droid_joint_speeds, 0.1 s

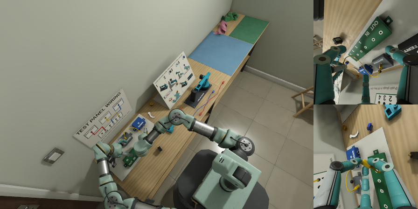R joints 99 -8 -113 78 -146 119 96, 572 1 949, 43 -50 -75, -46 59 -66, 16, tips 0 -21 147, 13 6 149, -12 6 149. L joints 89 32 -84 62 -104 107 69, 598 184 973, -12 -39 -91, 28 87 -40, 104, tips 0 60 147, 52 -30 147, -52 -30 146. Torso joints 355. Base. Camera 142 212 2069, 41 -34 -85, -75 -65 -10

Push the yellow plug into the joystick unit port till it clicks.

[-0.01, -0.12, -0.34, 0.38, -0.41, -0.11, 0.28, 0.99, 0.000, 0.000, 0.000, 0.000, 0.000, 0.000, 0.000, 0.000, 0.000, 0.00, 0.00, 0.00, 0.00, 0.00, 0.00, 0.00, 0.27, 0.000, 0.000, 0.000, 0.000, 0.000, 0.000, 0.000, 0.000, 0.000, 0.002, 0.000, 0.000, 0.00]
